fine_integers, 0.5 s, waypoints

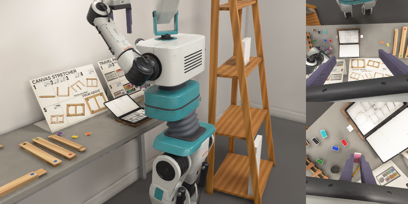R 417 -293 131, 0 0 -100, 79 61 0, 18. L 368 -57 490, 0 0 -100, 0 100 0, 128. Base. Camera -686 1243 745, 52 -78 -35, -84 -55 -4
41742,-29274,13061,13878,28168,-69,1817,36807,-5695,49049,-19,31415,1,12800,0,0,0

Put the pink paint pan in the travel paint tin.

38341,-14267,10101,4868,31035,-61,1370,36802,-5697,49048,-19,31411,-10,12800,-10,1,-1
